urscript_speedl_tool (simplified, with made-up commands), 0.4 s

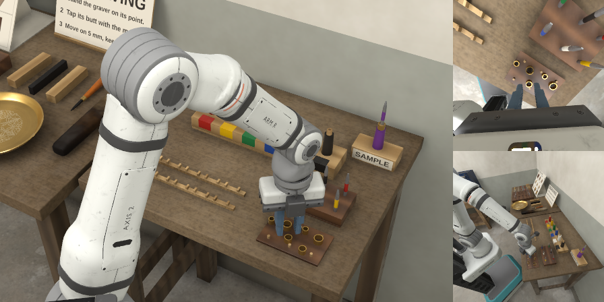R 110 993 865, 0 100 0, 99 0 14, 23. Base. Camera 1039, 0 68 74, 100 1 0

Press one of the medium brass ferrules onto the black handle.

speedl(in_tool([0.000, 0.001, 0.051, 0.00, 0.00, 0.00]), a=5)
rq_move(201)
set_base([0.000, 0.000, 0.000])
